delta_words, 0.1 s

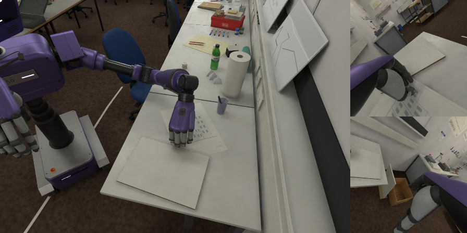R -620 655 526, 0 100 0, 53 0 -85, 168, tips 26 -18 216, 37 182 218, 7 183 219, -22 184 213, -49 181 180. L 7 951 714, 0 100 0, 24 0 97, 18, tips 26 -61 217, 37 -105 219, 7 -105 220, -21 -106 213, -48 -110 191. Camera 977, 0 73 68, 100 0 0

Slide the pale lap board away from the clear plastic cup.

R right 2 down 2 near 1 tipaway 0 L down 21 near 2 tipnear 1 open 2t501502500m500500500r500500500l500500500
